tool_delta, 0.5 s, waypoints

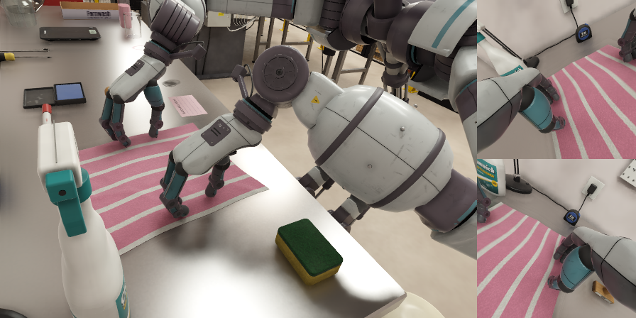R -184 379 589, 6 100 -8, -80 0 -61, 45, tips 22 25 153, 30 91 154, 6 91 154. L -35 379 404, -7 99 8, 79 1 61, 45, tips 21 -25 153, 30 -91 154, 6 -90 154. Camera 404, 7 58 81, 99 -11 0

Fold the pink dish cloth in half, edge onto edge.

R499500508500500500501t500499500i500499500m500500500 L499499505500500500501t500500500i500501500m500500500
